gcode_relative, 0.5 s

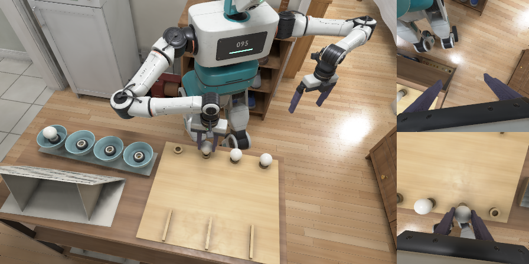R 364 -202 75, 0 0 -100, -47 -88 0, 48. L 344 250 162, 0 0 -100, 0 100 0, 128. Base. Camera 893 -443 935, -57 22 -79, 32 95 3

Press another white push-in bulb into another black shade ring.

T1 G91 G1 X-24.0 Y-72.6 Z52.8 A0.1 B0.3 C-0.4 S38.2
